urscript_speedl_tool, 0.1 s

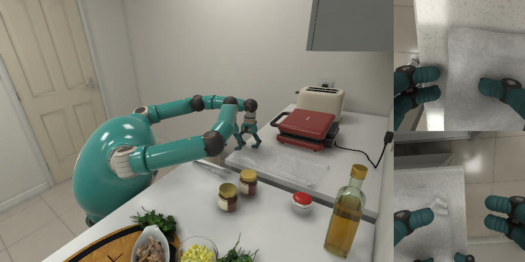R 131 564 975, -1 100 1, -77 -1 64, 52, tips 0 -35 132, 12 34 134, -12 34 133. L 240 608 1053, -1 100 1, 77 1 -63, 38, tips 0 28 129, 12 -27 131, -12 -27 130. Camera 614, -3 43 90, 100 7 0

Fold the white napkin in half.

speedl(in_tool([0.013, 0.043, 0.033, -0.03, -0.03, 0.01]), a=5) # right
rq_move(120) # right
set_thumb([0.000, -0.032, 0.048]) # right
set_index([0.000, 0.025, 0.035]) # right
set_middle([0.000, 0.025, 0.035]) # right
speedl(in_tool([0.001, 0.000, 0.005, 0.00, 0.00, 0.00]), a=5) # left
rq_move(175) # left
set_thumb([0.000, 0.000, 0.000]) # left
set_index([0.000, 0.000, 0.000]) # left
set_middle([0.000, 0.000, 0.000]) # left
